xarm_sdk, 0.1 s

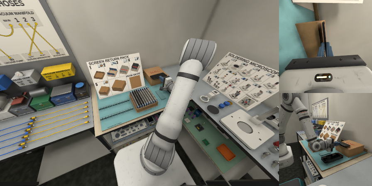R 543 -315 103, 99 0 -11, 11 0 99, 6. Base. Head -23 46. Camera -2 119 612, 64 -27 -72, -39 -92 0
arm.set_servo_cartesian([543.1, -315.4, 103.3, 96.4, 0.1, 90.0])
arm.set_gripper_position(45)
base.move(0.0, 0.0, 0.0)
head.move(-22.9, 46.4)

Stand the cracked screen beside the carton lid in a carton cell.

arm.set_servo_cartesian([539.9, -313.0, 132.3, 97.1, 0.3, 90.5])
arm.set_gripper_position(38)
